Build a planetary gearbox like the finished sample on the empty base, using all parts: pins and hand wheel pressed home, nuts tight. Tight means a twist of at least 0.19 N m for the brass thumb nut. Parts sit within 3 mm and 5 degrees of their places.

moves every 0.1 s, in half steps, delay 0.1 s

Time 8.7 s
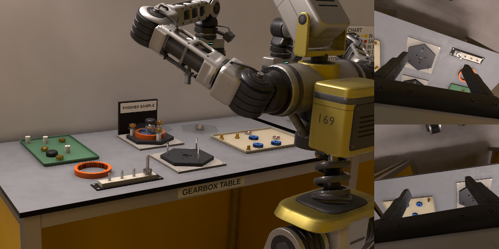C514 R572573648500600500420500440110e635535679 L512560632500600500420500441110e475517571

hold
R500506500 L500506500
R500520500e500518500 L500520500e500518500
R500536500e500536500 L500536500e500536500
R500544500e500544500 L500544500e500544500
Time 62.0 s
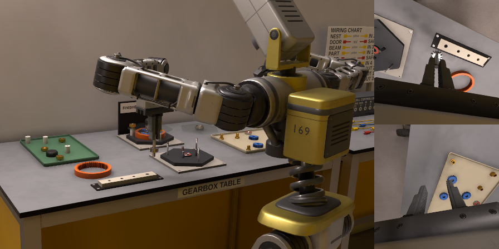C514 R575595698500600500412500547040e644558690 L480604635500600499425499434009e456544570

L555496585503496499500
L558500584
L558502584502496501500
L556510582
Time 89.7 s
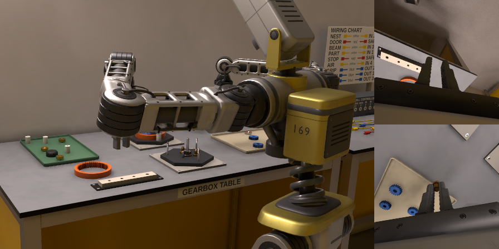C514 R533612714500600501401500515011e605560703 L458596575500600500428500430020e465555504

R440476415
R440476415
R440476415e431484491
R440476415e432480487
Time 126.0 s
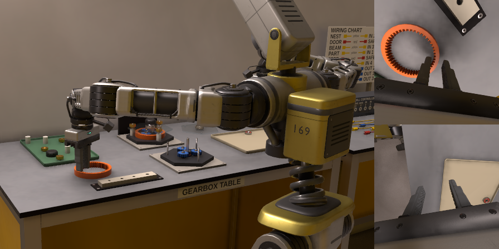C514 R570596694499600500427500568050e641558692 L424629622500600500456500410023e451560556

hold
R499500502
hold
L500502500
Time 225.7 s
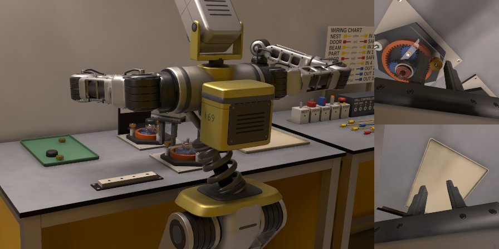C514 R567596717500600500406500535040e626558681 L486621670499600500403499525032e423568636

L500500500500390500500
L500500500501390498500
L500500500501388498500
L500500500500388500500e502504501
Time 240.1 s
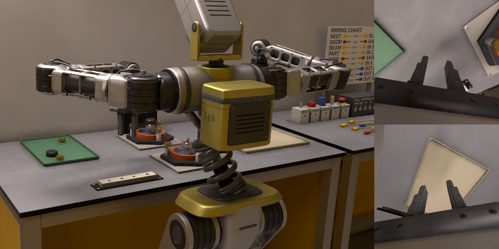C514 R567596717500600500406500535040e626558681 L448614666500600500597500477035e402559610

L424512490500462500500
L424512490500462500500
L424512492500460500500e486498458
L423512494499460502500
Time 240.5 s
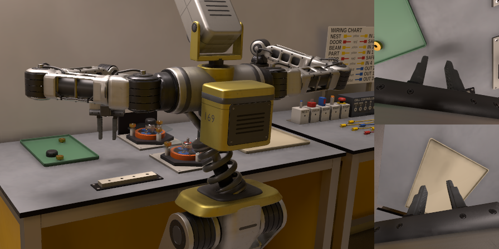C514 R567595717500600500406500535040e626558681 L432617664501600500600499506035e399560599

L424512492499462502500
L424514490500462500500
L424514492500462500500
L426516493500462500500
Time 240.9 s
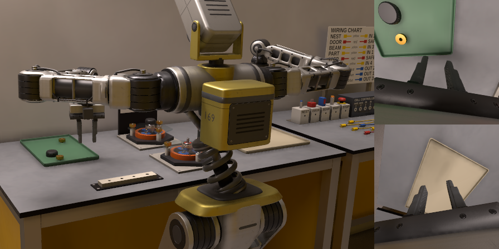C514 R567596717500600500406500535040e626558681 L415620662500600500594500534035e397561592

L428520492500462500500
L430524492502462501500
L436528493499464502500
L455530495499472502500
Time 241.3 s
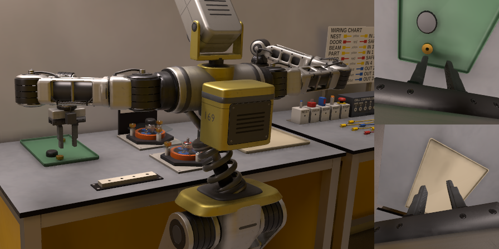C514 R567596717500600500406500535040e626558681 L400625660500600500581500559035e397563588

L475528499500480500500
L490518498500490500500
hold
hold
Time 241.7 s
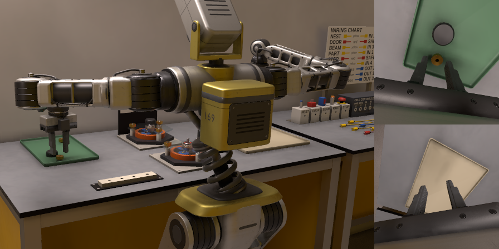C514 R567596717500600500406500535040e626558681 L397629660500600500575500566035e397564588

hold
L500508500
L501516503e500498504
L502520501
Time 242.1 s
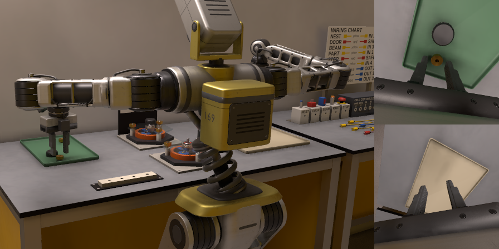C514 R567596717500600500406500535040e626558681 L397631660500600500575500566035e397564589

L502520501
L500514500
hold
hold
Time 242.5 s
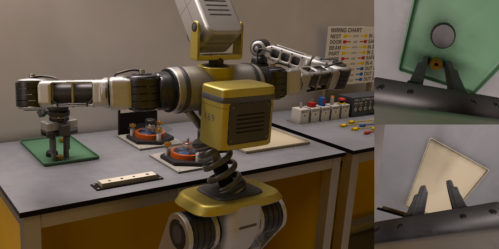C514 R567596717500600500406500535040e626558681 L397634660500600500575500566035e397565589

L500500500502500501465
hold
hold
hold
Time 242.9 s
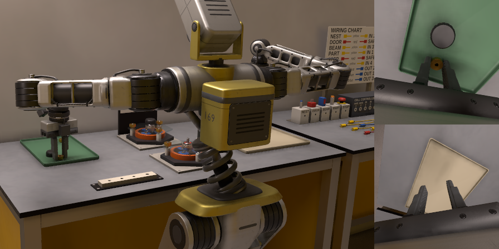C514 R567596717500600500406500535040e626558681 L397633660500600501575500566024e397565589

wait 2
L500486500
L504468500500496500500
L526454499500486500500
L552452499498474499500
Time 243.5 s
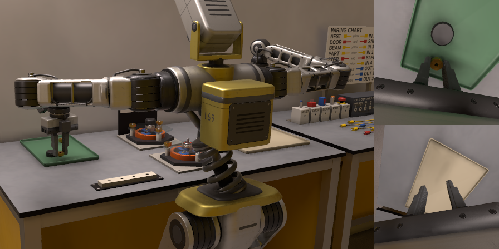C514 R567596717500600500406500535040e626558681 L400628660500600501572499569024e397563588

L576460497497466501500
L591470496500464500500
L600480496500462500500
L600484496498462499500e504490529
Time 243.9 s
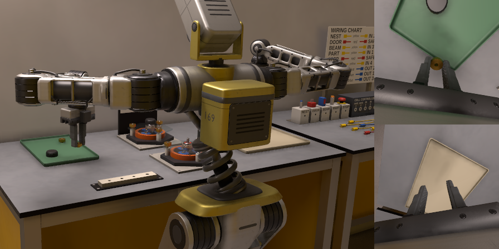C514 R567596717500600500406500535040e626558681 L418621659499600500551500586024e397562590

L600486497498462499500e506488539
L600488496500460500500
L602488496500460500500
L602488496501462498500
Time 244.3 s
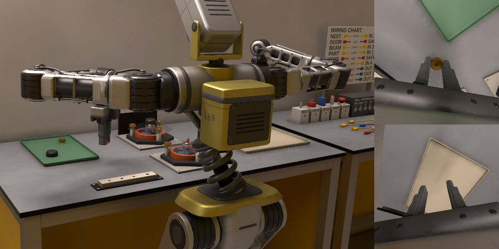C514 R567596717500600500406500535040e626558681 L440618659499600500525501597024e399560600

L600488496501462498500
L600488496500460500500
L602488496500460500500e535494576
L602488496501462498500e542490574
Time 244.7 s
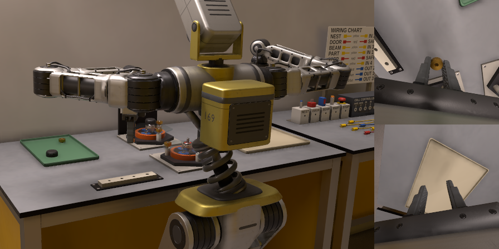C514 R567596717500600500406500535040e626558681 L462615658499600500496500600024e405559615

L600488496501462498500e547490574
L600488496498460499500
L602488496498460499500
L601490498501462498500
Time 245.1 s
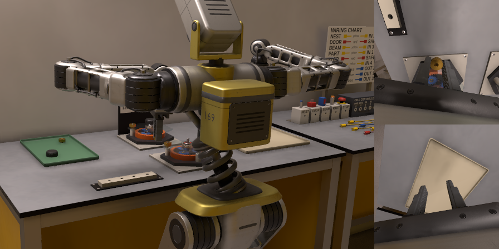C514 R567596717500600500406500535040e626558681 L484613657499600499468501595024e417558632

L600492497501462498500
L598496495500462500500
L591504496500464500500
L578510498500470500500
